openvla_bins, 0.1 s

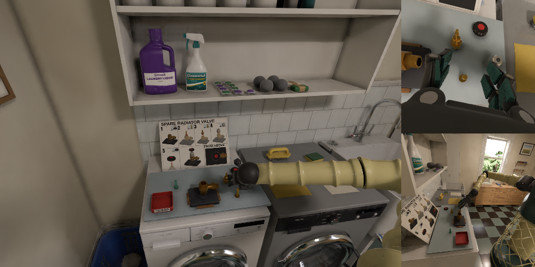R 182 232 921, 1 36 93, 100 0 -1, 70. Camera 760, 0 -87 -49

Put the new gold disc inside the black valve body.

129 135 132 128 128 128 129
